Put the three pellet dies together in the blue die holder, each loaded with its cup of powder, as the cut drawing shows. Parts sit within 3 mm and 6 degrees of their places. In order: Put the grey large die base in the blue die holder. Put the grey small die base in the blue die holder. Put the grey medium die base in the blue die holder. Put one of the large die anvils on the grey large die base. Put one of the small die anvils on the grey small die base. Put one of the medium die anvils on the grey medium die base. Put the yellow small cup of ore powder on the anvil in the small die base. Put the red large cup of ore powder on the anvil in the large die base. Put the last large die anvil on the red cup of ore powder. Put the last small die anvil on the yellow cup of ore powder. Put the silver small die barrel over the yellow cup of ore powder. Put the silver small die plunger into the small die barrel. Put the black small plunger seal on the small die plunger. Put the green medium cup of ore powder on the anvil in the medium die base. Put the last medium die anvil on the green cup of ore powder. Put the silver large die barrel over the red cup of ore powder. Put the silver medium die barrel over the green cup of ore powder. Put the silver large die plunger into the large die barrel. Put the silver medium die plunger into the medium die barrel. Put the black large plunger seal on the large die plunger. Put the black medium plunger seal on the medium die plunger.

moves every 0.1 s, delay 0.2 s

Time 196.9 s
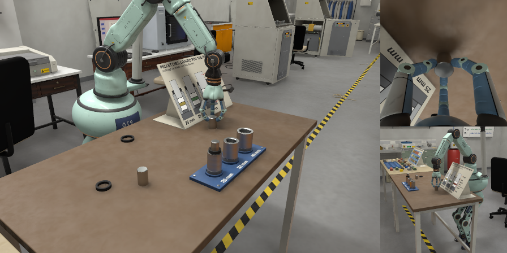C523 R523617543499600500495500400034t500476646i522512646m478513646e468491561

R503482492t500519491i476486486m524487487
R506477482t500522490i473484484m526485485
R510475469t500524488i470483481m529484482
R514475460
R516476455500500499500t500523488
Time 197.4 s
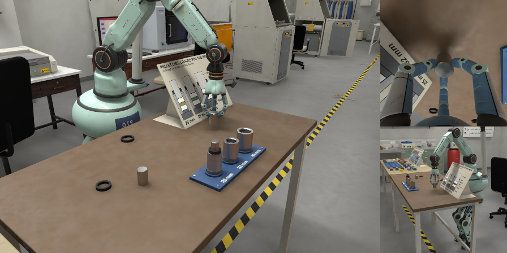C523 R525609537499600500494500400033t500477646i522512646m478513646e465489560

R516477453
R516478453
R517478452
R517479452
R516481452
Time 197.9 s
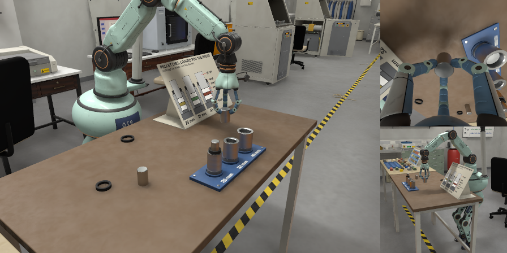C523 R534597512500600501494501400033t500477646i521513646m478513646e466494551

R516488455
R514495460
R511500468
R508501477
R504501489
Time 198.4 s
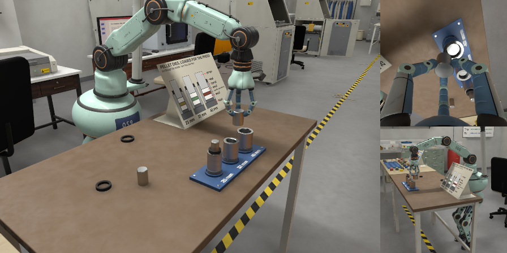C523 R542590488500600501494501400033t500477646i521513646m478513646e473509539

hold
R500498500
hold
hold
hold
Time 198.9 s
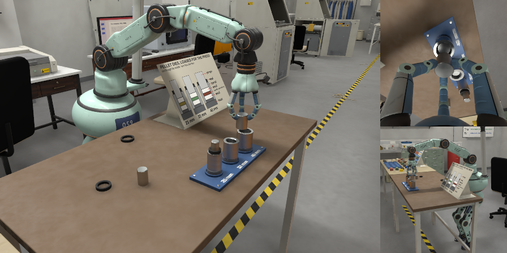C523 R544591483500600500494500400033t500477646i521513646m478513646e475516535

R500498501
hold
R500498501
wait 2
R507501504
R512504507
R510506505
R504506502
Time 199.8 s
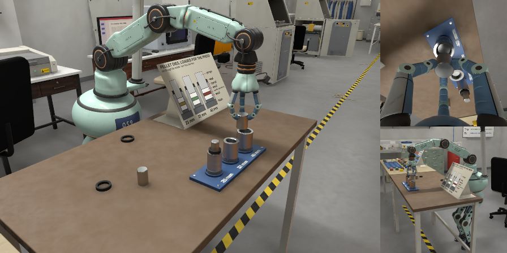C523 R545592484500600500494500400033t500477646i521513646m478513646e476517535

R501505500
R500506500
R500507501
R499509501t500522489i471482481m530484481
R499507500
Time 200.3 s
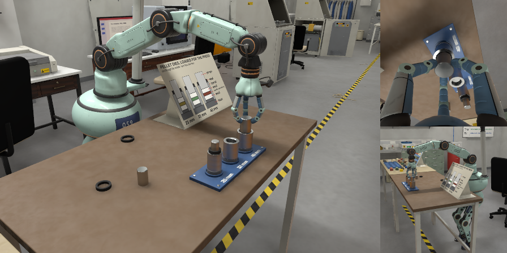C523 R548595485500600500494500400033t500477646i521513646m478513646e478520536

R500505500t500517492i477486487m524488487
R500502500t500506498i492495497m508496497
Rt500499500i500501500m499500500
Rt500497500i502502500m497501500
Rt500496500i504503500m496502500
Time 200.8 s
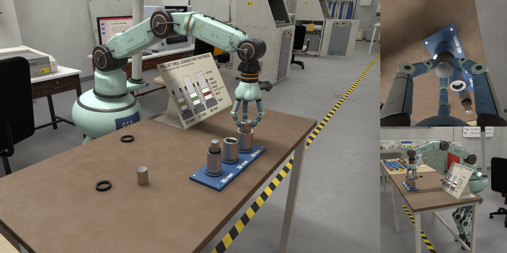C523 R548599486500600500494500400033t500477646i522512646m478513646e478521535

Rt500491500i507504500m493505500
Rt500492500m495504500
Rm497502500
Ri501501500
hold
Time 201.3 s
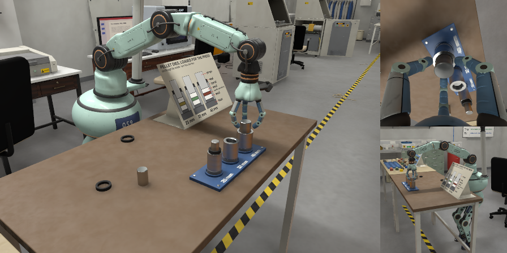C523 R548599486500600500494500400052t500466646i529517646m471517646e478521535

hold
hold
hold
R500500499
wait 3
R500492500
R498483499
R491477495
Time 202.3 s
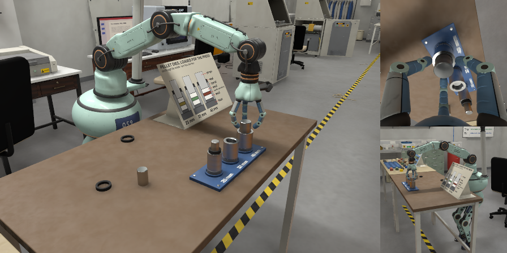C523 R548599485500600500494500400053t500466646i530518647m470517646e478521535

R482478489t500499500
R470488481t500503500i495497499m505497499
R460499475t500502500i498499500m502499500
R456505472t500505499i493496498m506496498
R455507472t500499500i501500500m499500500
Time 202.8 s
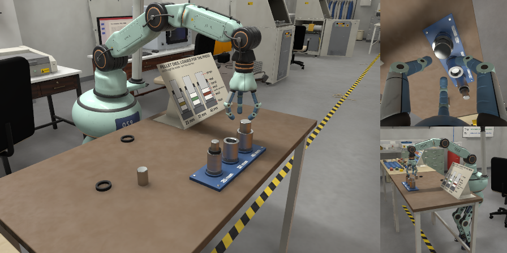C523 R540590481500600500494500400052t500466646i529517646m471517646e473514534

R455507473t500499501m498501501
R455507473t500499501
R456507472
R455508472
R455509473
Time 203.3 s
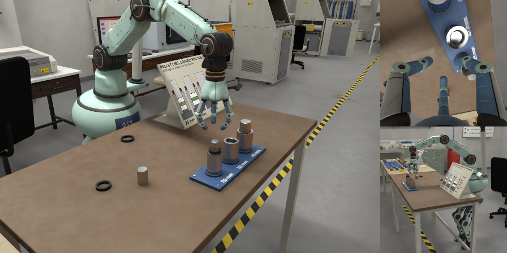C523 R515594466500600500494500400048t500467647i527516646m472516646e461506528

R456510473
R457512473
R457513473
R456514473
R457515474
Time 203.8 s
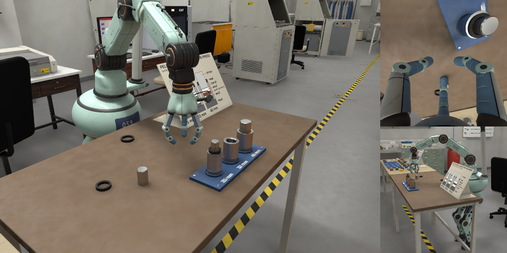C523 R490599450500600500494500400049t500468647i528516646m472516646e450506521

R461515476
R466514479
R474512483
R482510489
R491505495
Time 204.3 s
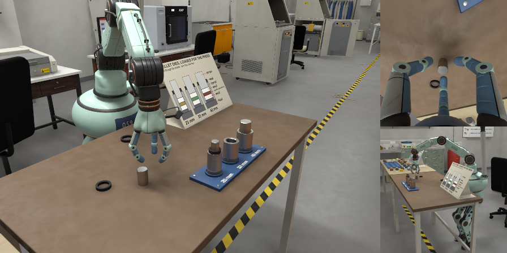C523 R468607437500600501494501400049t500468647i528516646m472516646e441511512

R497501498
hold
hold
R499508503
R497515506
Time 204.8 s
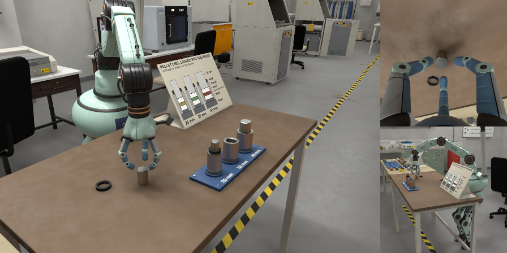C523 R463609434500600500494500400049t500468647i528516646m472516646e439513510

R498516504499500500500
R499512501
R500509501
R500505500
hold
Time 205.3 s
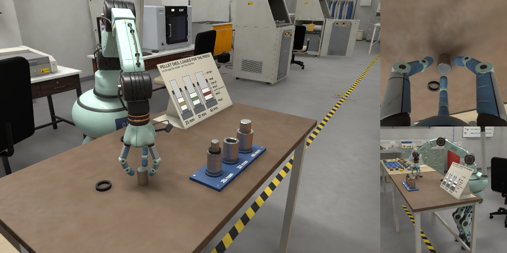C523 R462616435500600500494500400049t500468647i528516646m472516646e440514509

hold
Rt500505500i497498501m504498500
hold
Ri496498500m504498500
Rt500504498i495497498m505497498
Rt500505500i496498500m504498500
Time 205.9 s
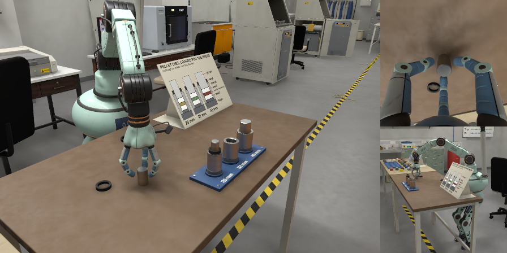C523 R462617435500600499494499400043t500471647i526515647m474515647e440514509

Ri492495500m508495500
Rt500499500i499500500m501500500
Rt500507497i490494495m510494495
Rt500516492i480489488m520488488
Rt500522489i473484482m528484482
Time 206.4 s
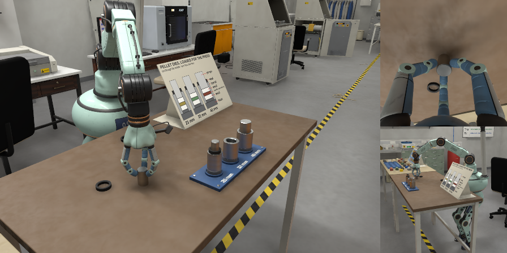C523 R462617435500600499494499400031t500476646i520511647m480512647e440514509

R500500500t500516492i477488486m523488486
Rt500516492m523488486
Ri476488486m524487486
Rt500517492
Ri475487485m525487485
R500499500t500518491i475487484m526486484
R500494500i474487484
R502489500t500519490i473486483m527486483
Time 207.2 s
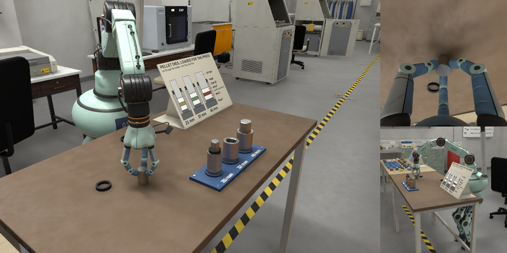C523 R462617435500600499494499400025t500480644i518510645m481510645e440514509

R508483503
R517479508
R528477513
R538477516
R542478518
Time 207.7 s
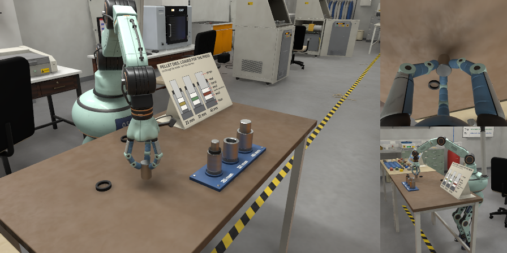C523 R466611437500600499494499400025t500480644i518510645m482510645e441511511

R544479519
R544479520501500499500
R544478520
R544479519
R545481519
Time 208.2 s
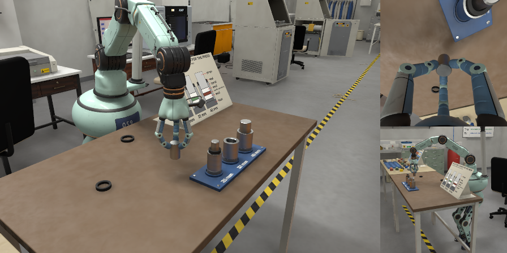C523 R489599447500600500494500400025t500480644i518510645m482510645e450508519

R545486520
R545491520
R543496519
R538499517501499500500i473487483
R530502513
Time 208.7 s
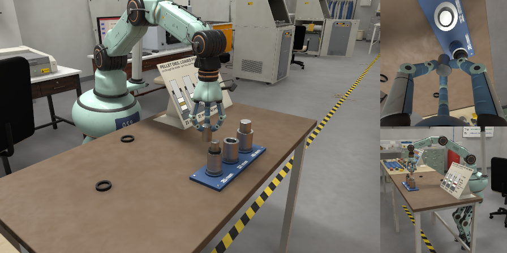C523 R514590457500600500494500400025t500480644i518510645m482510645e461511524

R521503509
R511501505
hold
hold
hold
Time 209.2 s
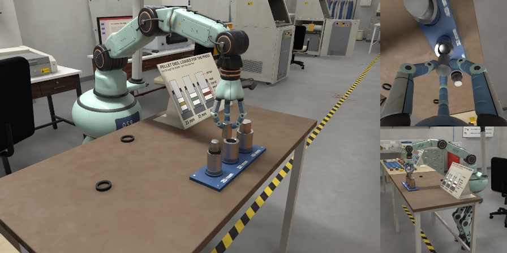C523 R528591464500600500495500400025t500480644i518510645m482510645e468519525

R506502503
R512504505
R510506505t500518491i473488483m528487483
R505507502
R501507501
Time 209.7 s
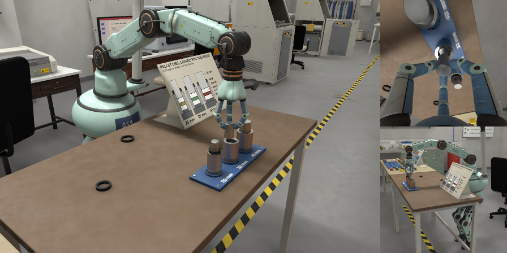C523 R531592465500600500495501400025t500480644i518510645m481510645e470520526

R500507500
R500508500
R500509500
R500507500
R500505500t500514493i479490488m522490488
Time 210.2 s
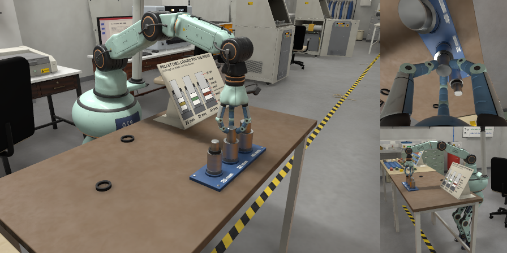C523 R532597465500600501495501400025t500481644i518510645m482511645e471522525

Rt500505498i492497497m508496497
Rt500499500i501500500m499500500
Rt500497500i502501500m497501500
Rt500495500i504502500m496502500
Rt500493501i505504501m495504501
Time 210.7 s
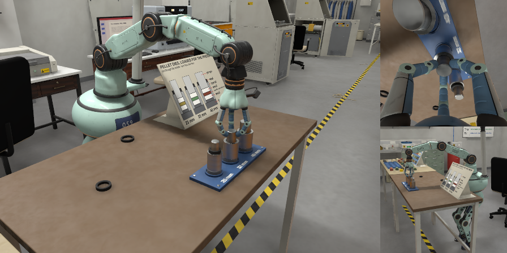C523 R532599465500600500495500400028t500479645i520511645m480511645e471523525

Rt500493502i505504501m495503501
hold
hold
hold
R500492500
R498483501
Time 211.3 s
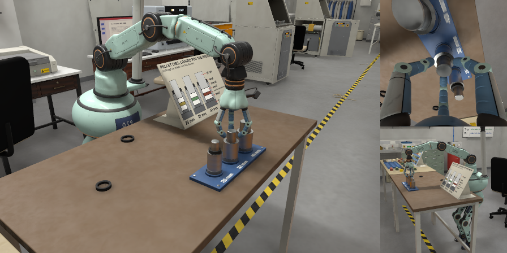C523 R532599465500600500495500400043t500470646i525515646m474515646e471523525

R491478504t500499500
R482478509t500493500i506503500m495504500
R469485515t500486500i512506500m488507500
R458495520500501500500t500488500
R453504523i507504500m493504500
